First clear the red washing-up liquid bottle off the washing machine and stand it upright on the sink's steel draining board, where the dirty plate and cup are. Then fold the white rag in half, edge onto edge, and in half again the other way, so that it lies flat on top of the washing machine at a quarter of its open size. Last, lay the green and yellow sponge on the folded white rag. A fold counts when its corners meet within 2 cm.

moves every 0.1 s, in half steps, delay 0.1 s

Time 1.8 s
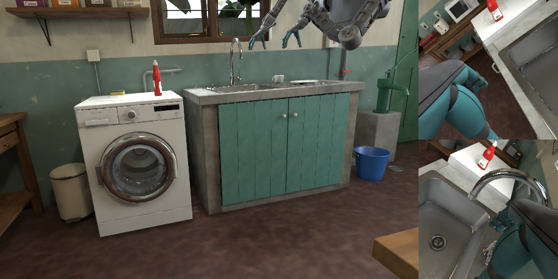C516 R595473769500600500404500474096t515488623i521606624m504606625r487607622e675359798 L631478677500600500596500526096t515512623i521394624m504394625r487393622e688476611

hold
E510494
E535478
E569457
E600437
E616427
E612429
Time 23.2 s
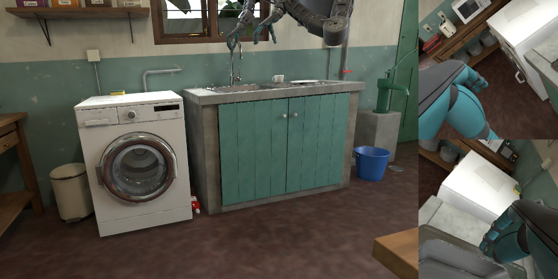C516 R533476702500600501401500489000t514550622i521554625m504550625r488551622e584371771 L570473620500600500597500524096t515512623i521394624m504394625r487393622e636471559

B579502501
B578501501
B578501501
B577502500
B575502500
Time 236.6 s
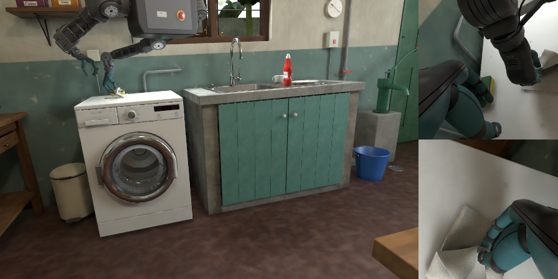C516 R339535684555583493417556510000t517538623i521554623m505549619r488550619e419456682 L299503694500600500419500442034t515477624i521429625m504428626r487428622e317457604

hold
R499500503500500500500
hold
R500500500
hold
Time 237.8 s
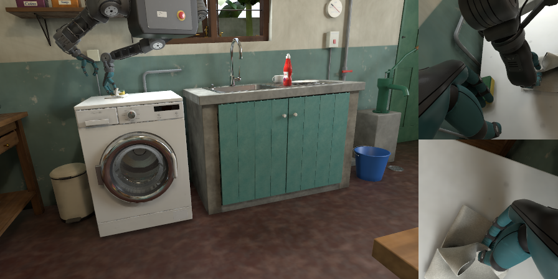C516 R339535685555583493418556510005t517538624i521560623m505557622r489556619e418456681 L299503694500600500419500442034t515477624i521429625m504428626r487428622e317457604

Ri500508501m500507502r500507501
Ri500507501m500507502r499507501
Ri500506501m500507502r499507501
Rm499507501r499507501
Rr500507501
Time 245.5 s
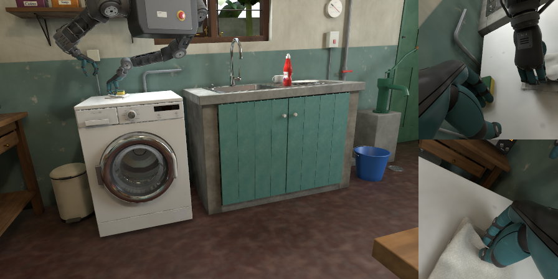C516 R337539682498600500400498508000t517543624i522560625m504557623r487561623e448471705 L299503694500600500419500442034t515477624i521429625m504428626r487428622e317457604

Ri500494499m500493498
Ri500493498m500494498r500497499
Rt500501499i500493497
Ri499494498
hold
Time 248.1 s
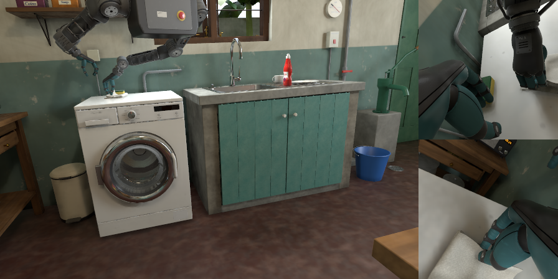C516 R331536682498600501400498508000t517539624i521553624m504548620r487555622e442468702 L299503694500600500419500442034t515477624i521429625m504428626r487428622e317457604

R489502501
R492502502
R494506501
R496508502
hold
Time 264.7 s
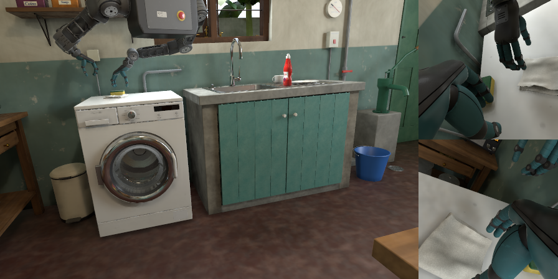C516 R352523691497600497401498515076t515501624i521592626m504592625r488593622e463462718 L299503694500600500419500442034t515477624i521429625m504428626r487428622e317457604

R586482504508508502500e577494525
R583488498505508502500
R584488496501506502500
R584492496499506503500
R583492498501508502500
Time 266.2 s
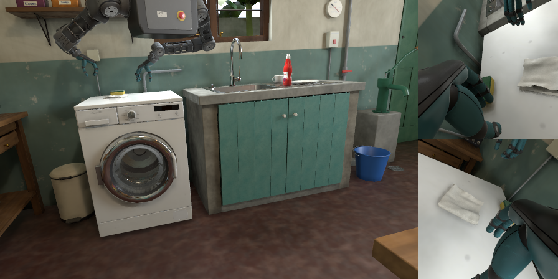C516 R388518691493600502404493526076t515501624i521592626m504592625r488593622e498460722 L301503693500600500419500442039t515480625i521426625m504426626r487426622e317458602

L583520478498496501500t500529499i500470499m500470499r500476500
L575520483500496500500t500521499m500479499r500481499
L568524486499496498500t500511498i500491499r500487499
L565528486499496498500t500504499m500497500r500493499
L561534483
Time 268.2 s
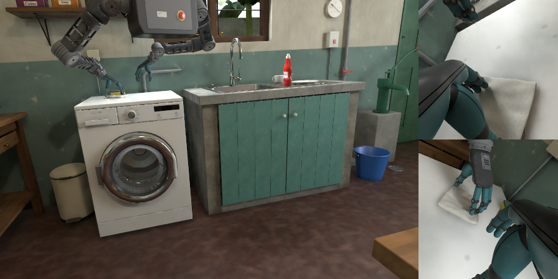C516 R388518691493600502404493526076t515501624i521592626m504592625r488593622e498460722 L339538682500600500424500435096t515511623i521396625m504396625r487395621e325476581

L498510501
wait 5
Lt501499500
hold
hold
hold
hold
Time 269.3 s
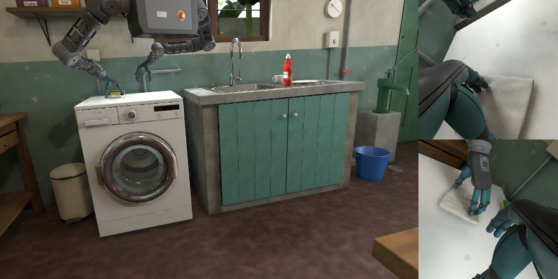C516 R388518691493600502404493526076t515501624i521592626m504592625r488593622e498460722 L338539682500600500424500435096t516510623i521396625m504396625r487395621e325476581

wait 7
Lm500500501
hold
hold
hold
hold
hold
hold
Lm499500499
hold
hold
hold
Lt499500500
hold
hold
hold
Lm500500501
hold
Lm501500501
hold
hold
hold
hold
hold
hold
Lm500500499
hold
L500486500t500498501i500502501m499503500r500503500
L500456500m499504500
R500500500 L496438505500496500500m500503500
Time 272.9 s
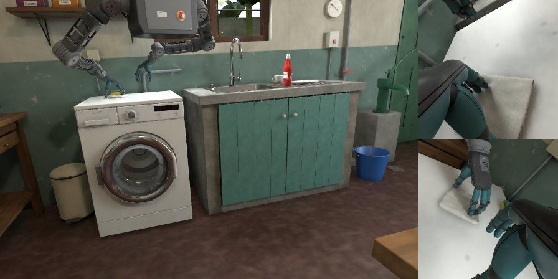C516 R388518691493600502404493526076t515501624i521592626m504592625r488593622e498460722 L338538682500600500424500435096t515510624i521397625m504397625r487397621e324475581

L492438507500492500500
L486444512500490500500m500499500e483478502
L475448518500490500500
L459452525500488500500
L446458531499486498500
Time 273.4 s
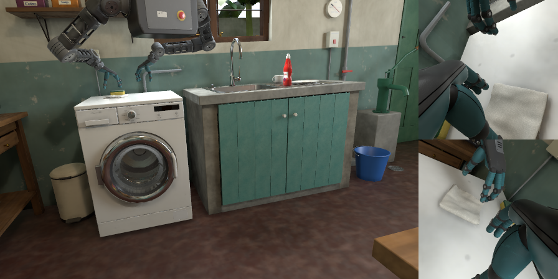C516 R388518691493600502404493526076t515501624i521592626m504592625r488593622e498460722 L334523685500600500428500430095t515508624i521399626m504398625r487398621e320470582

L433464536500488500500
L423470542500488500500
L434480533500490500500
L465490519
hold
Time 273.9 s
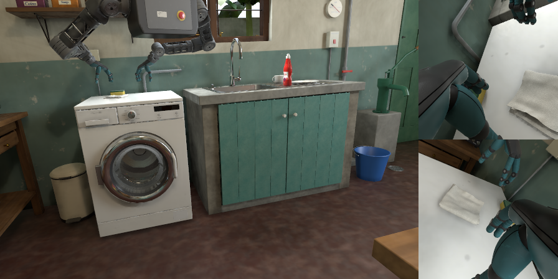C516 R388518691493600502404493526076t515501624i521592626m504592625r488593622e498460722 L318515693501600500436500423095t515508624i521399626m504398625r487398621e319467590

hold
hold
L502500517500488500500t500498501m500501501r500503500
L506502536500476500500t500490502i500502500m500504500
L509502545500470500500t500498501i500499500m500501500
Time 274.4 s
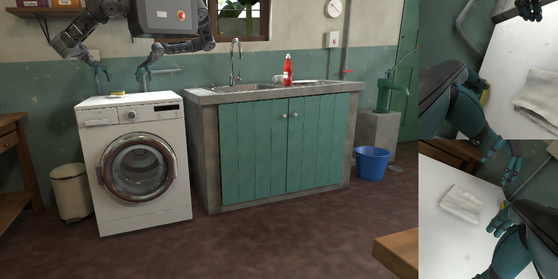C516 R388518691493600502404493526076t515501624i521592626m504592625r488593622e498460722 L318515696500600500440500420093t515507624i521399626m504399625r487399621e320467592

L509502545501470502500t500491502i500502501m500503500
L508504544501470502500t501484502i500506501m500505500
L510504544503470501500t501479502i500510502m500506501
L510506544502470499500t500510497i500497498m500498500
L512508543500470500500
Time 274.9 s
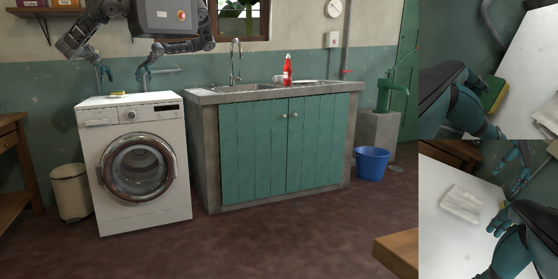C516 R388518691493600502404493526076t515501624i521592626m504592625r488593622e498460722 L320516707500600500464500407064t516487628i521409628m504405626r487400621e323469598

L510510544501470502500
L510510544501470502500t500506499
L513510545501470502500i500499500
L514512547500470500500
L517518548500470500500
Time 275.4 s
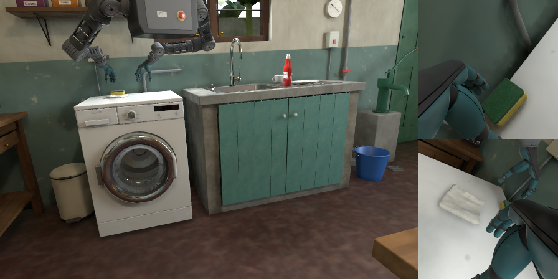C516 R388518691493600502404493526076t515501624i521592626m504592625r488593622e498460722 L323519719500600500490500400090t515506624i521400625m504401625r487400621e327471607

L516524546501470502500
L517534543501470502500
L515538540501472502500
L512526526500482500500
hold
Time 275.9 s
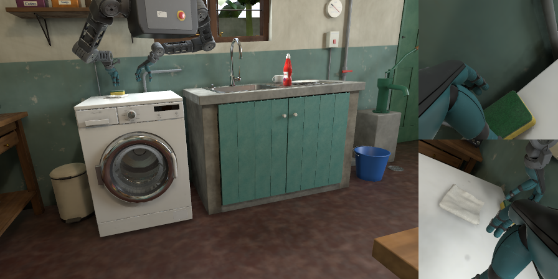C516 R388518691493600502404493526076t515501624i521592626m504592625r488593622e498460722 L327526730500600500516500401090t515506624i521400625m504401625r487400621e335473616

L497500499
hold
hold
hold
L498520501
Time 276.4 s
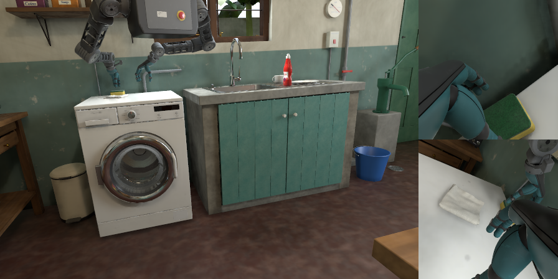C516 R388518691493600502404493526076t515501624i521592626m504592625r488593622e498460722 L328526731500600500517500401090t515506624i521400625m504401625r487400621e335473616

L499538503e507502505
L501546502
L501540502
L501534502
L500526500
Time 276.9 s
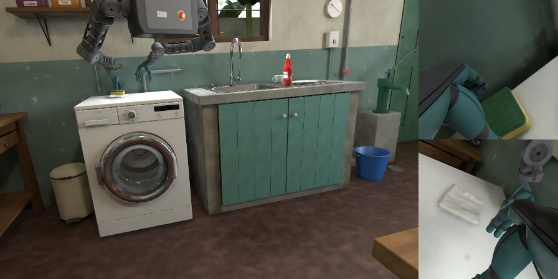C516 R388518691493600502404493526076t515501624i521592626m504592625r488593622e498460722 L328535731500600500517500401090t515506624i521400625m504401625r487400621e338474618

hold
L500506500
hold
hold
Lt500495500i500506500m500505500r500506500
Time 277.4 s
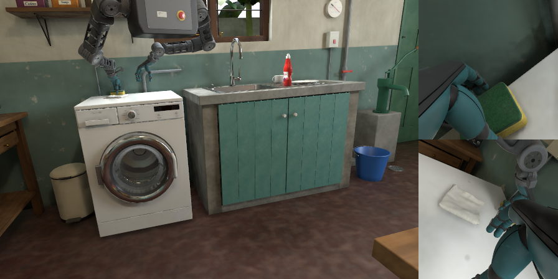C516 R388518691493600502404493526076t515501624i521592626m504592625r488593622e498460722 L328538731500600500517500401090t515506624i521400625m504401625r487400621e339475618

hold
Lt500496500i500505500m500505500r500506500
Lt500496500i500505500m500505500r500506500
Lt500496500i500505500m500505500r500506500
Lt500496500i500505500m500505500r500506500
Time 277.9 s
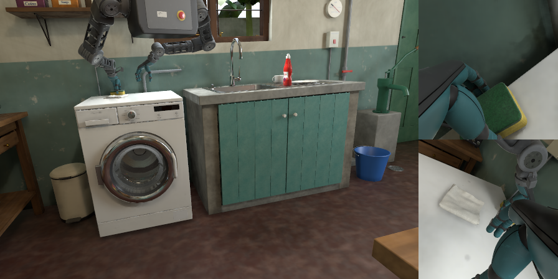C516 R388518691493600502404493526076t515501624i521592626m504592625r488593622e498460722 L328538731500600500517500401074t515498625i521410625m504409625r487411621e339475618

Lt500496500i500505500m500505500r500506500
Lt500496500i500505500m500505500r500506500
Lt500496500i500505500m500505500r500505500
Lt500496500i500505500m500505500r500505500
Lt500496500i500505500m500505500r500505500
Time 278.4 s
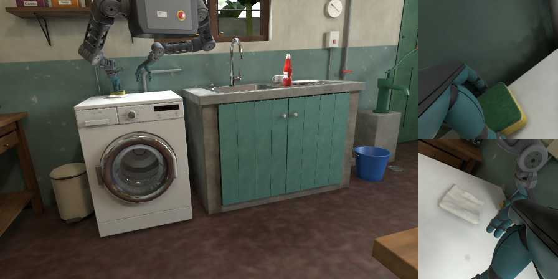C516 R388518691493600502404493526076t515501624i521592626m504592625r488593622e498460722 L328538731500600500517500401062t515494625i521417625m504417625r487419621e339475618

Lt500496500i500505500m500505500r500505500
Lt499496500i500505500m500505500r500505500
Lt499495500i500505500m500505500r500505500
Li500505500m500505500r500505500
Lt499500500i501505500m500505500r500505500
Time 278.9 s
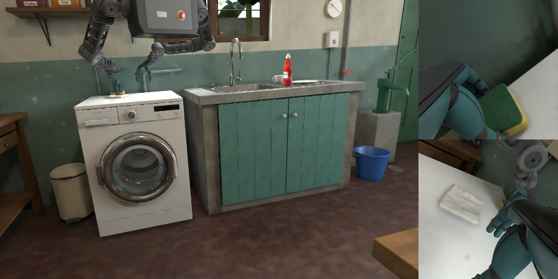C516 R388518691493600502404493526076t515501624i521592626m504592625r488593622e498460722 L328538731500600500517500401055t515493625i520423625m504423626r487424622e339475618

Li501505500m500506500r500505500
Lt500499500i500506500m500506500r500505500
Lt500499500i500506500m500506500r500505500
Li500506500m500506499r500505500
Li500507499m500507499r500506500
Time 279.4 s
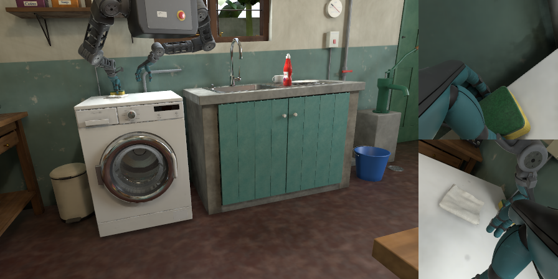C516 R388518691493600502404493526076t515501624i521592626m504592625r488593622e498460722 L328538731500600500517500401053t515498624i521429626m504430626r487430622e339475618

Lt500497500i500507499m500507499r500506500
Lt500497500i500507499r500506499
Lm500506500r501507499
Li500505500m500506500r501507499
Li500505500m500506499
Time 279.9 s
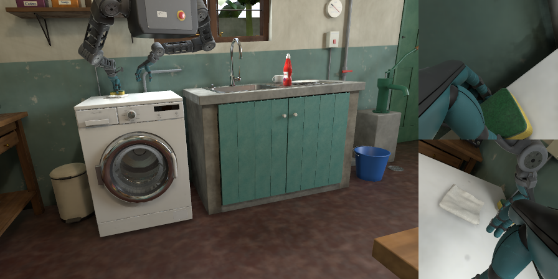C516 R388518691493600502404493526076t515501624i521592626m504592625r488593622e498460722 L328538731500600500517500401048t516499624i521435626m504437626r488437622e339475618

Li500506500m500507499r500506500
Li500507499m500507499r500506500
Li500508499m501507499r500506499
Li500508499m501508499r500507499
Li500508499m500507499r500507499
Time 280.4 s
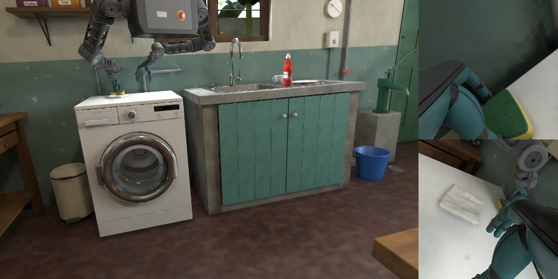C516 R388518691493600502404493526076t515501624i521592626m504592625r488593622e498460722 L328538731500600500517500401043t516500624i522440626m504444627r487443622e339474618

Lt499496500i499508499m500508499r500507499
Lt499497500i499508499m500508498r501508499
Lt498496500i499506499m501504498r501507499
Lt498490501i500506498m501504498
Lt498486500i500508496m501504497
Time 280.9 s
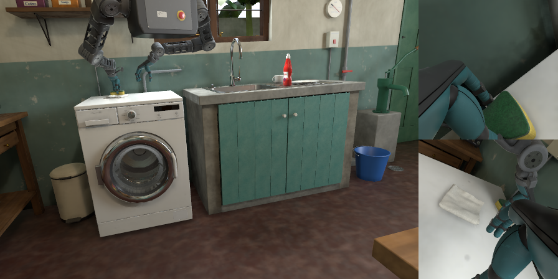C516 R388518691493600502404493526076t515501624i521592626m504592625r488593622e498460722 L328538731500600500517500401039t517501624i521445627m504448626r487449623e339474618

Li500507497
Lm500504498
Lt499487500i499506498m500505498
L500496500t498487500i499507498
L502474499t498485500i499509498m500507498
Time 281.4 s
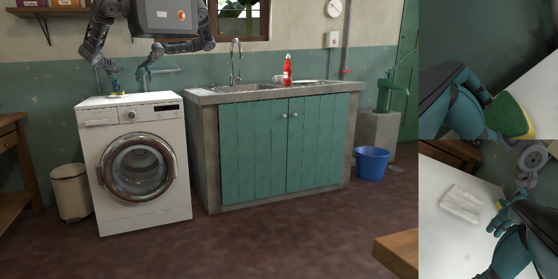C516 R388518691493600502404493526076t515501624i521592626m504592625r488593622e498460722 L328538731500600500517500401033t517497624i521448625m504450625r487450623e339474618

L504452498
L504450495500508500500t499484500i499509497
L503462489500516500500i499509497
L504474482500526500500t499483500
L503480476500530500500i500508497
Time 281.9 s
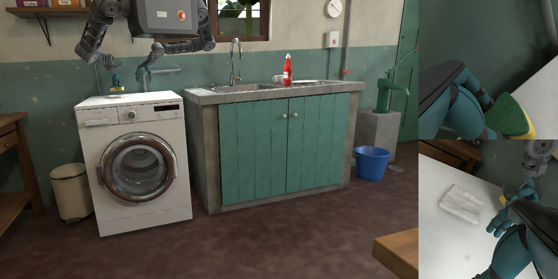C516 R388518691493600502404493526076t515501624i521592626m504592625r488593622e498460722 L329528729499600500507500400029t517496624i521452625m504452626r487450623e334473615

L505484472500534500500t499483499
L506486469500534500500t499482499
L507488467499534498500
L506488465499534498500
L507488467500534500500t498483499
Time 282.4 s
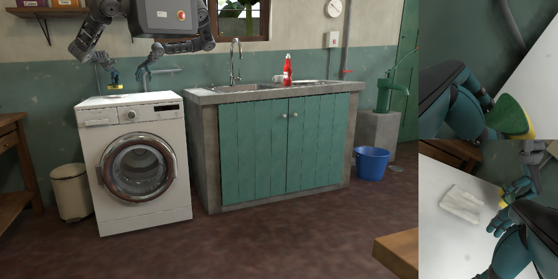C516 R388518691493600502404493526076t515501624i521592626m504592625r488593622e498460722 L330524721499600500477500403027t517494624i522453625m504452626r487450623e329472608

L509492466500532500500
L511494465499532498500
L511496465499534498500t499483499
L510494467499534498500
L508496468500534500500
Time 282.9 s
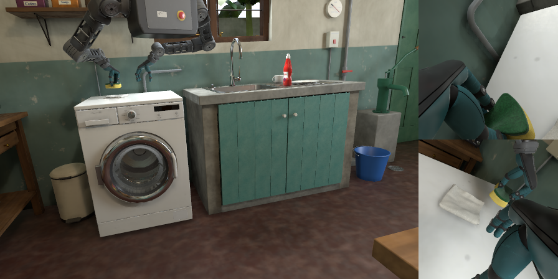C516 R388518691493600502404493526076t515501624i521592626m504592625r488593622e498460722 L333522712500600501449500414026t517494624i522453625m504452626r487450623e326471604

L506498469498534501500e489490492
L509502470498534501500
L512500471499532498500
L513502470499532498500
L513500466500534500500
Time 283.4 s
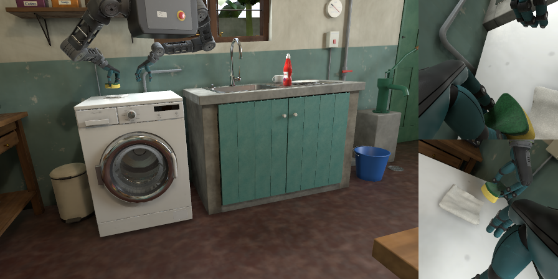C516 R388518691493600502404493526076t515501624i521592626m504592625r488593622e498460722 L335522704500600500426500433026t517494624i522453625m504452626r487450623e324470602

L513500466500534500500
L512500468499534498500
L513500470497534499500
L513500473498534501500
L514502472500532500500
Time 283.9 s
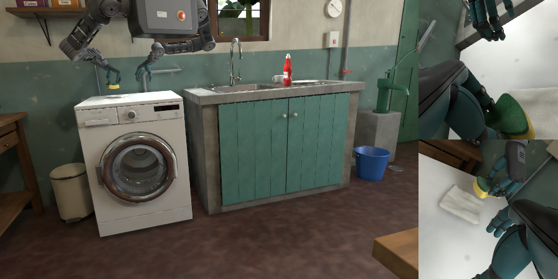C516 R388518691493600502404493526076t515501624i521592626m504592625r488593622e498460722 L339522696500600500409500458026t517494624i522453625m504452626r487450623e324470601

L514504472500532500500
L514504475498534501500
L511502478498534501500
L509502484499534498500
L509504486499534498500
